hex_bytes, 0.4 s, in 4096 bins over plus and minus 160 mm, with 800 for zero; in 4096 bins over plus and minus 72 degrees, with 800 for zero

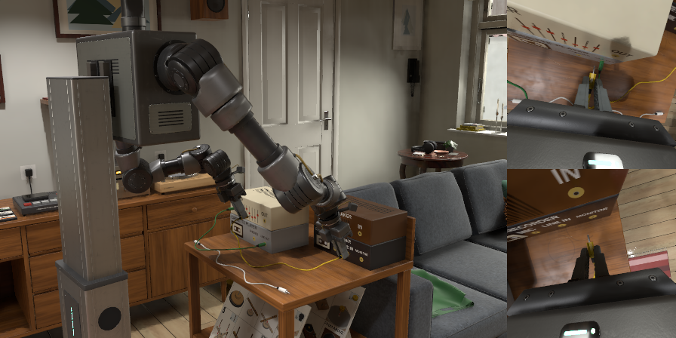R 276 585 1526, 34 91 22, 54 0 -84, 11. L -47 506 1710, 40 91 13, 55 -12 -83, 11. Base. Camera 645, 0 20 98, 100 1 0

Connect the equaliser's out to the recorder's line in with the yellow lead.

7EE7308588047E07F3FFF7F68998497F77DF80AFFF800800800
